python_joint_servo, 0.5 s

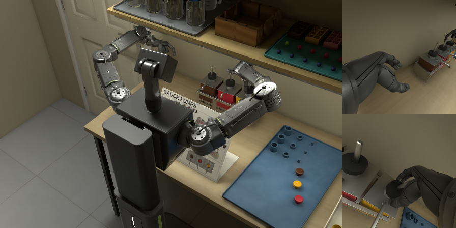R joints 111 29 -115 90 72 -61 73, 625 -116 196, 0 0 -100, 100 -8 0, 54, tips 12 6 104, 20 72 105, 5 72 105, -8 33 52, -18 33 47. L joints 100 66 -100 67 141 -62 -12, 580 359 243, -16 -62 -77, -97 26 0, 49, tips 13 -8 104, 20 -70 106, 5 -70 106, -8 -34 55, -18 -33 50. Torso joints 736. Base. Camera -767 -805 1391, 56 50 -66, 62 -78 -6
right.servo_j([1.936, 0.513, -2.006, 1.576, 1.258, -1.064, 1.277])
right.gripper.move(0.054)
right.move_thumb(0.012, 0.006, 0.104)
right.move_index(0.020, 0.072, 0.105)
right.move_middle(0.005, 0.072, 0.105)
right.move_ring(-0.008, 0.033, 0.052)
right.move_little(-0.018, 0.033, 0.047)
left.servo_j([1.745, 1.144, -1.750, 1.169, 2.454, -1.091, -0.204])
left.gripper.move(0.049)
left.move_thumb(0.013, -0.008, 0.104)
left.move_index(0.020, -0.070, 0.106)
left.move_middle(0.005, -0.070, 0.106)
left.move_ring(-0.008, -0.034, 0.055)
left.move_little(-0.018, -0.033, 0.050)
torso.move(0.736)
base.move(0.000, 0.000, 0.000)

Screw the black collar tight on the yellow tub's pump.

right.servo_j([1.791, 0.640, -1.819, 1.448, 1.679, -0.838, 0.131])
right.move_index(0.020, 0.073, 0.105)
right.move_ring(-0.008, 0.033, 0.055)
right.move_little(-0.018, 0.033, 0.050)
left.servo_j([1.744, 1.143, -1.750, 1.166, 2.455, -1.092, -0.205])
left.move_thumb(0.013, -0.008, 0.105)
left.move_middle(0.005, -0.070, 0.105)
left.move_little(-0.018, -0.032, 0.050)
